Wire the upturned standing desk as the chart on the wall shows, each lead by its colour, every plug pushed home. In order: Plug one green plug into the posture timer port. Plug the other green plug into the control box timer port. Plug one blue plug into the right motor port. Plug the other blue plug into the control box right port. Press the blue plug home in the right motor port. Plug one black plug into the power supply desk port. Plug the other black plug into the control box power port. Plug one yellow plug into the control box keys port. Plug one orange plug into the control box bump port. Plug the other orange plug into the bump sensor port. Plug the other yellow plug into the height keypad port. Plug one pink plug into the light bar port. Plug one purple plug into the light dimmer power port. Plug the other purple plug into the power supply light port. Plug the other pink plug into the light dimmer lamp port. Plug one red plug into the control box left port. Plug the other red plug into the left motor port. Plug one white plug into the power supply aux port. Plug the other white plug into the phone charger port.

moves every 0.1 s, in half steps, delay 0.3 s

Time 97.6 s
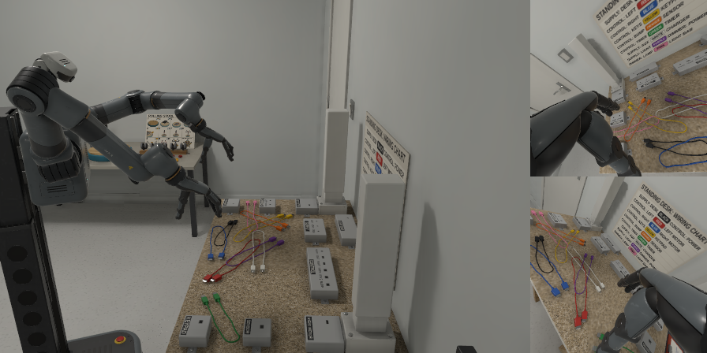C519 R449636550501600500593499536096t517487622i529606624m506607625r482607621e364535503 L454623650501600501407501464096t517513622i529394623m506393625r482393621e363575704

hold
Rm500498500
Rm500481499r501490501
Rm500456486r504458495
Ri500499500m500445464r505437468
Rm500459458r503449449
Rm500482470r501478455
Rr500497477
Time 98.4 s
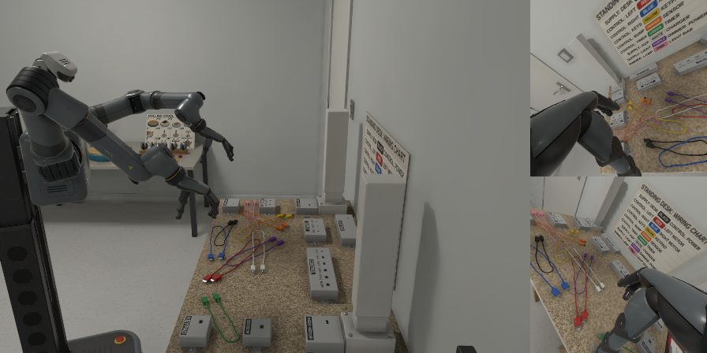C519 R449636550501600500593499536085t517487622i529606624m506572617r485577620e364535503 L454623650501600501407501464096t517513622i529394623m506393625r482393621e363575704

Rm500499494r500500492
Rm500500495r500500497
B503500498
B512500492
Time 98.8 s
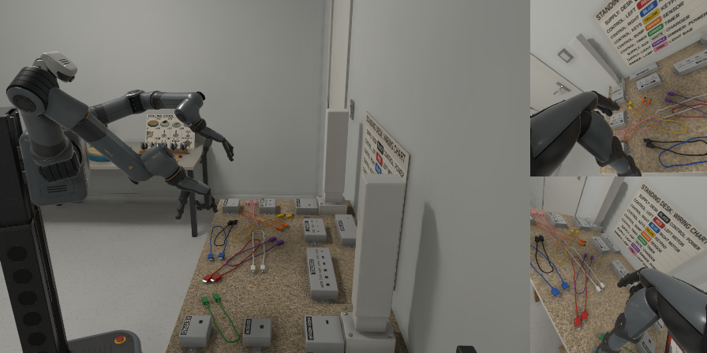C519 R449636550501600500593499536071t517487622i529605624m506544579r487540569e364535503 L454623650501600501407501464096t517513622i529394623m506393625r482393621e363575704

B524500483
B535499474
R511506500 L511506500 B545499466
B554498461
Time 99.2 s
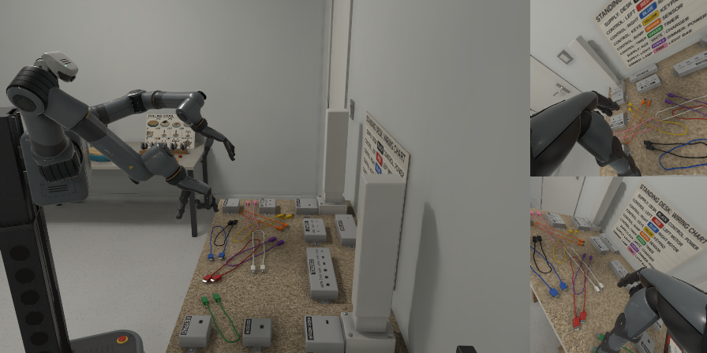C519 R450636549501600500594499534071t517487622i529605624m506544575r487540567e365535504 L457622649501600501406502465096t517513622i529394623m506393625r482393621e366575705

B561498458
B564497455
B565497454
L501500497 B565497454
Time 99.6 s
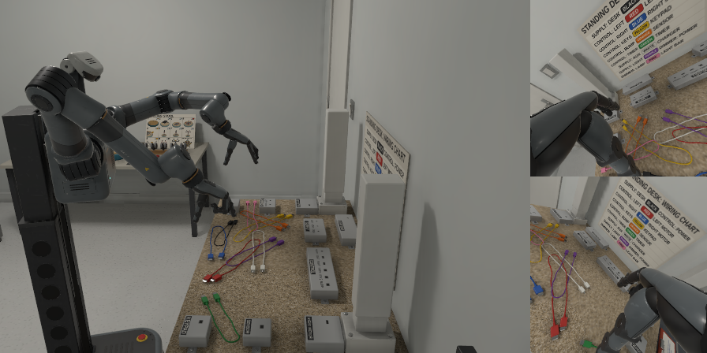C519 R464636543501600500597499526071t517487622i529605624m506544575r487540567e375535505 L479623642501600501404501474096t517513622i529394623m506393625r482393621e394575705

R499500496 B562497458
L499500498 B557498461
B550498467
B540499473
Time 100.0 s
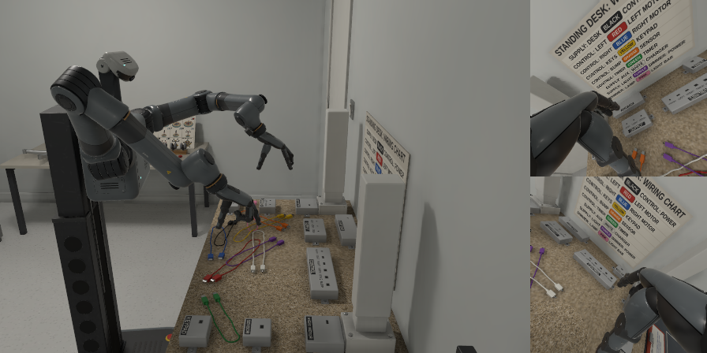C519 R483636530501600500599499513071t517487622i529605624m506544575r487540567e389535505 L512623626501600500401501487096t517513622i529394623m506393625r482393621e436575700

R494498502 L494496502 B529499480
B518499489
R493496503 L493494503
hold
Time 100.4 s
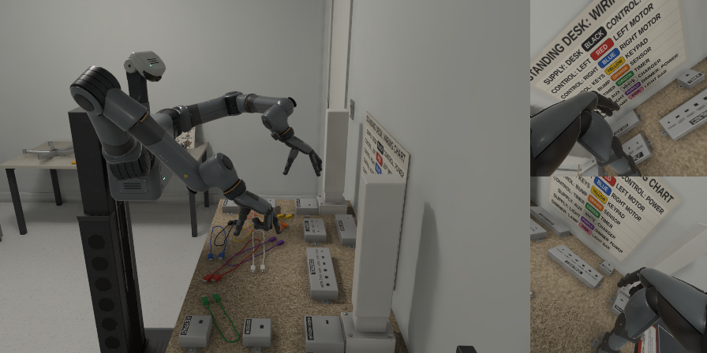C519 R498637518500600500600500501071t517487622i529605624m506544575r487540567e400535504 L538624609500600501400500499096t517513622i529394623m506393625r482393621e468575692

hold
hold
L502502499
hold
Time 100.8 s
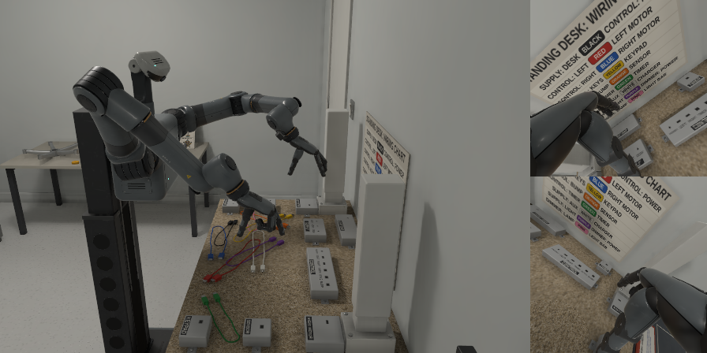C519 R499636517501600500600499500071t517487622i529605624m506544575r487540567e403535503 L540623608501600500400501500096t517513622i529394623m506393625r482393621e474575691

hold
hold
hold
hold
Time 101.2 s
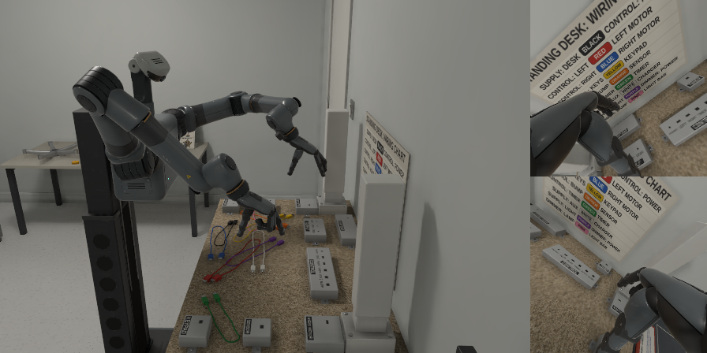C519 R499637517501600500600499500071t517487622i529605624m506544575r487540567e403535503 L540623608501600500400501500096t517513622i529394623m506393625r482393621e474575691

R500508500t500504501i499491501 L495502508 B500500500
R498514501t500509502i499486502 L488506520
R497522503t500510501i499485501e504522473 L480510531
R496528501t500512500i499487500 L475512542
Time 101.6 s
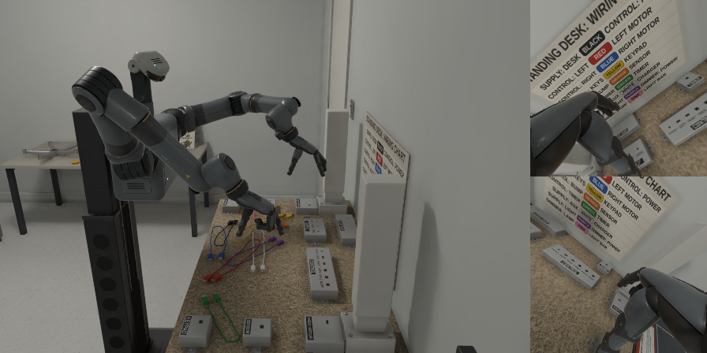C519 R499636517501600500600499500070t517487622i529604624m506544575r487540567e403535503 L540623608501600500400501500096t517513622i529394623m506393625r482393621e474575691

R494536502t500512500i499489500 L469514553
R494542500t500512500i499488500 L462518562
R490548502502500499500t500514500i499488500 L458520568
R484550504504498500500t500512500i499488500 L455520573
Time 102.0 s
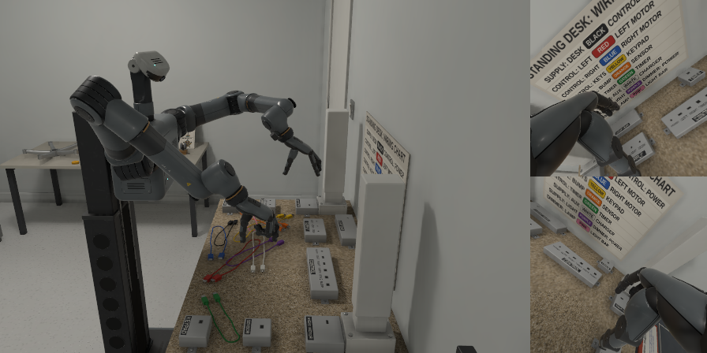C519 R498641517501600500600499500050t517499624i527587625m506544575r487540567e404540497 L536625614501600500400501500096t517513622i529394623m506393625r482393621e470575697

R478550504507496502500t500510500i499489500 L452522574501496502500
R476548505509496501500t500508500i500494500 L450522575501494502500
R475546507511496502500t500508500i500497500 L452520574498492501500
R471544509514494503500t500501500i500495499 L453520572498488501500
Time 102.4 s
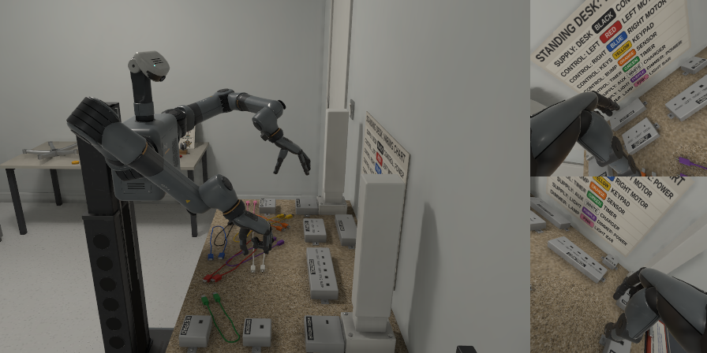C519 R496652518500600502600500501025t517516624i526571625m506544575r487540567e404550487 L526630631501600500400501499096t517513622i529394623m506393625r482393621e458575710

R467542508516492502500t501513497i499483495m500500498r500500498 L453524572500484500500
R467538508519492504500t500503500i500501500m500500499r500499500 L455526573500482500500
R464536507521492505500t500507499i500497499r500500499 L455526573498480501500
R464536505521492505500t499498501i501509502m500500501r500500501 L455526571498476501500
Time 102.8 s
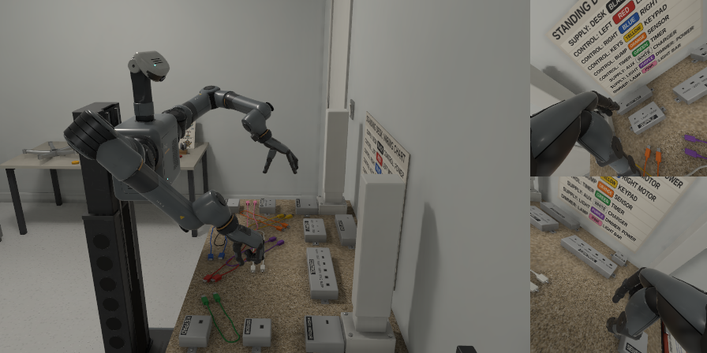C519 R490662520499599511600501505014t517523624i525563625m506544575r487540567e403557483 L516634646502600499400502492096t517513622i529394623m506393625r482393621e442574720

R466534507519492505500 L458524563498476501500
R468532506517492506500 L462522557498476501500
R467530508520492507500 L466520556498476501500
R463532510520490507500 L465522559497472499500
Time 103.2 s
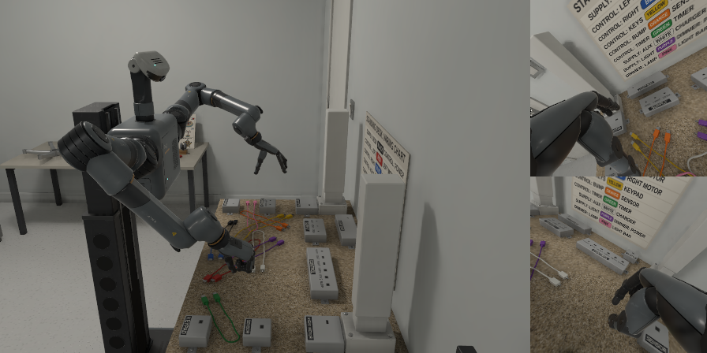C519 R482669522495597525599502511008t517529623i525562624m506544574r487540566e400563480 L507640662502600498403502476096t517513622i529394623m506393625r482393621e425570725

R459536511520490507500 L463524559497468499500
R459538511520490507500 L465524559497468499500
R462538513519492505500 L468524555497468499500
R467538508515494505500 L468524551497468499500
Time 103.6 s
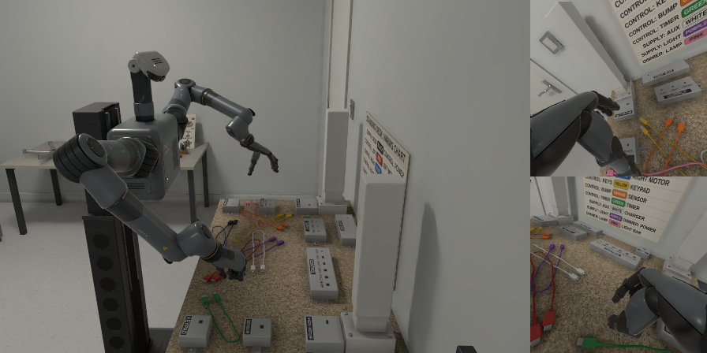C519 R475676524488592538598505519011t517527623i525565625m506544575r487540567e398569478 L500644675503600497410502457096t517513622i529394623m506393625r482393621e413567725

R472536506508496505500 L469526548497468499500
R479532506 L471528548497468499500e480500497
R485528506 L472530545499470498500
R491522505500500500500 L475528542499472496500
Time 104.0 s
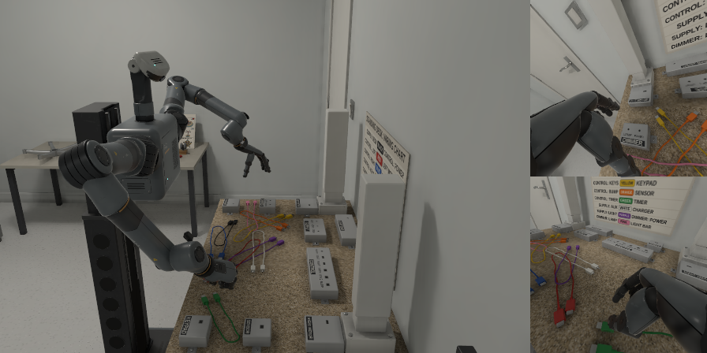C519 R467683527482586549597506525011t517527623i525565625m506544575r487540567e401573477 L493650687506600495423501437096t517513622i529394623m506393625r482393621e404564723

R496514501 L476530537499474496500
R500506500 L480532531499480498500
L485532523500488500500
L491530514
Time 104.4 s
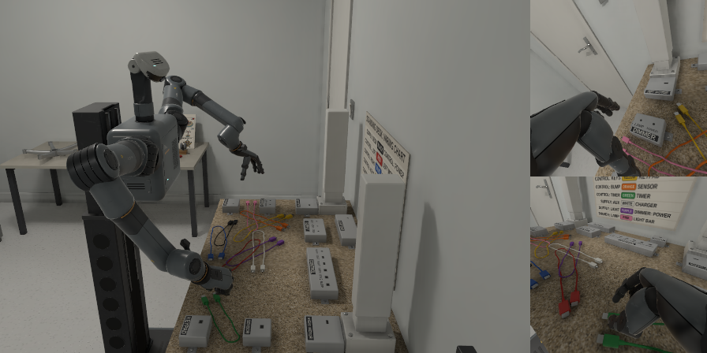C519 R464689528481585550597506525011t517527623i525565625m506544575r487540567e405574476 L488656697509599495438502421096t517513622i529394623m506393625r482393621e401563723

L495522508
R500500500 L497512503500500500500
hold
hold
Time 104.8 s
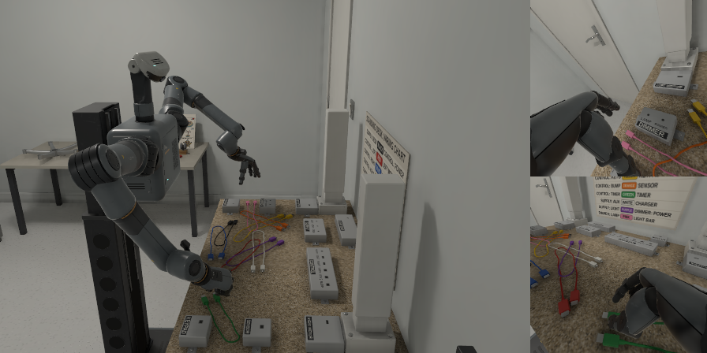C519 R464689528481585549597506525011t517527623i525565625m506544575r487540567e406574476 L485662702510599495445501417096t517513622i529394623m506393625r482393621e402564723

R500506500
R500512500
R502516499
R501516497501502502500
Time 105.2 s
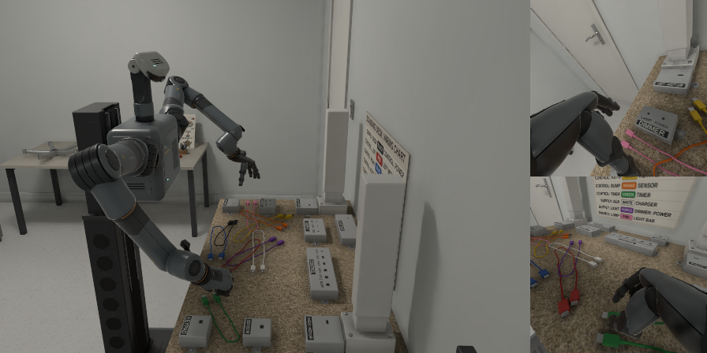C519 R464689528481585549597506525011t517527623i525565625m506544575r487540567e406574476 L485663702510599495445501417096t517513622i529394623m506393625r482393621e403564723

R499518498
R500520500498502501500
R500518500
R498514501e506510498
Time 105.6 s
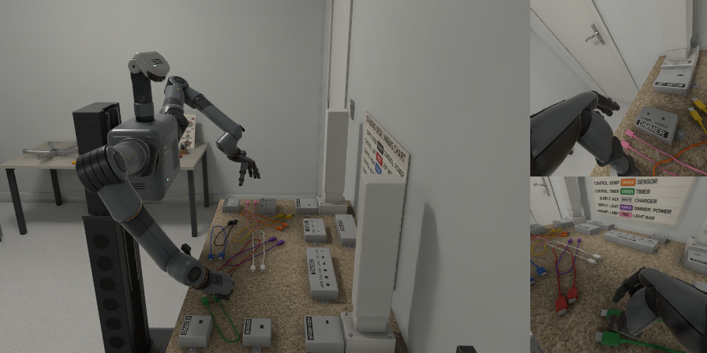C519 R464692528481585550597507525011t517527623i525565625m506544575r487540567e410575476 L485663702510599495445501417096t517513622i529394623m506393625r482393621e403564723

R500512500
R500510500
R502504499500502500500
hold
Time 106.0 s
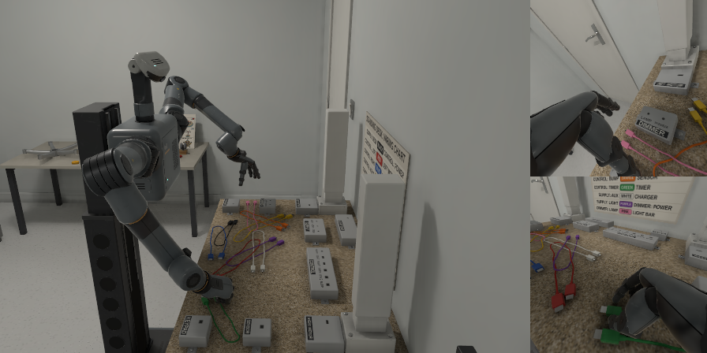C519 R464696528481585549597507524011t517527623i525565625m506544575r487540567e413577475 L485663702510599495445501417096t517513622i529394623m506393625r482393621e403564723

hold
R500500500t500503500i500498500
Rt500505500i500496500
hold
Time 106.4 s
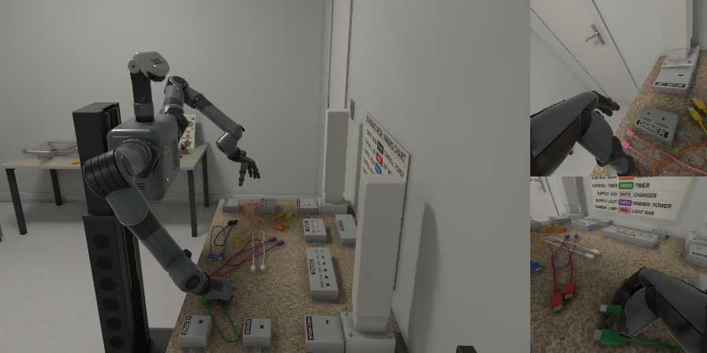C519 R464697528482585550597508523011t517527623i525565625m506544575r487540567e414578475 L485663702510599495445501417096t517513622i529394623m506393625r482393621e403564723

Rt500505500i500496500
Rt500505500i500496500
Rt499505500i499496500
Rt499502499i500499500
Rt501517494i499486494m500500499r500500499
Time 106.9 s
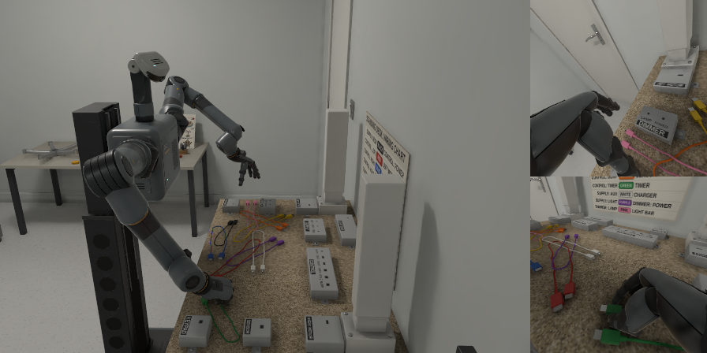C519 R464697528482585550597508523006t517530624i525561625m506544575r487540567e414578475 L485663702510599495445501417096t517513622i529394623m506393625r482393621e403564723

Rt503531486i498472485m500500497r500500497
Rt505540479i497464477
Rm500500497r500500497
Ri497464477m500500497r500500497
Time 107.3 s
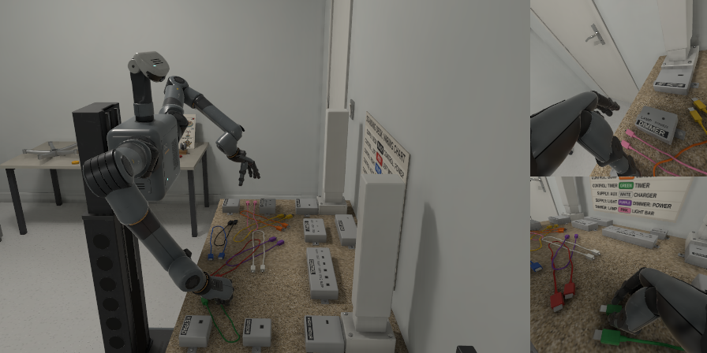C519 R464697528482585550597508523004t517531624i525560625m506544575r487540567e414578475 L485663702510599495445501417096t517513622i529394623m506393625r482393621e403564723

Rt510536481m500500497r500500497
Rt512535482m500500497r500500497
hold
Rm500500497r500501497
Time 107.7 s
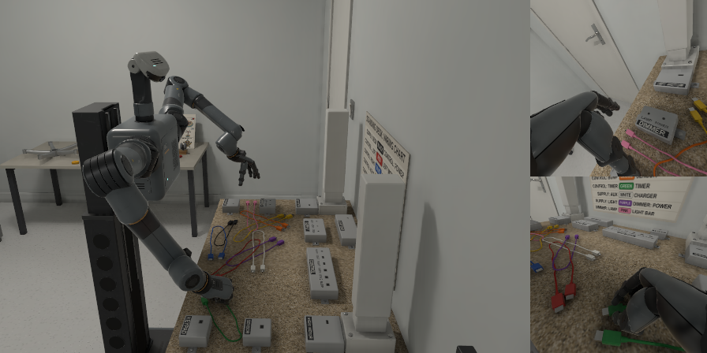C519 R464697528482585550597508523000t512536622i524558624m506544571r487540563e414578475 L485663702510599495445501417096t517513622i529394623m506393625r482393621e403564723

R500500496
R500496496t512536481m500500497r500501498
R499490498
R501484502t514530486i498470482m500501498r500501499
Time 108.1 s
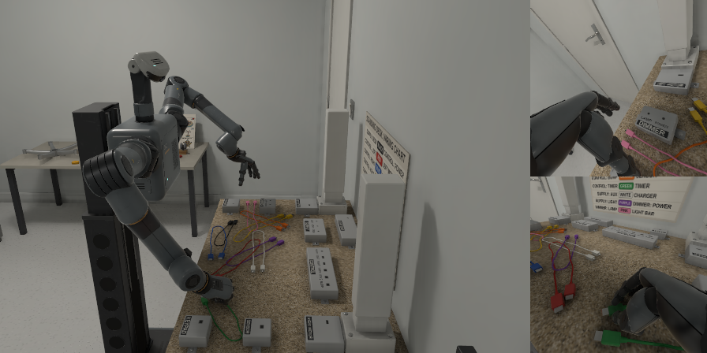C519 R464697528482585550597508523000t512536622i524558624m506544567r487540559e414578475 L485663702510599495445501417096t517513622i529394623m506393625r482393621e403564723

R501480502t514523491i498476488m500501498r500501498
R498480501t513516495i498482492m500501498
R498482501r500501499
R498486501t508518494
